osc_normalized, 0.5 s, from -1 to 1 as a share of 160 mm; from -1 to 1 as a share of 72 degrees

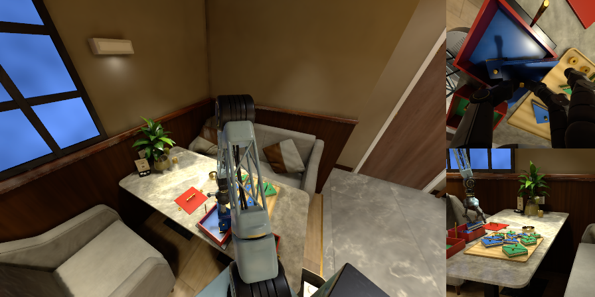R 507 -219 138, 0 0 -100, 80 -60 0, 8, tips 0 -14 175, 30 94 176, 0 17 178, -30 94 176. Base. Camera 11 150 1020, 67 -50 -55, -60 -80 0

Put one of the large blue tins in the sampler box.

[-0.001, 0.001, -0.094, 0.000, 0.000, 0.000, 1.00, 0.000, 0.000, 0.000, 0.000, 0.000, 0.000, 0.000, 0.000, 0.000, 0.000, 0.000, 0.000, 0.000, 0.000, 0.000]
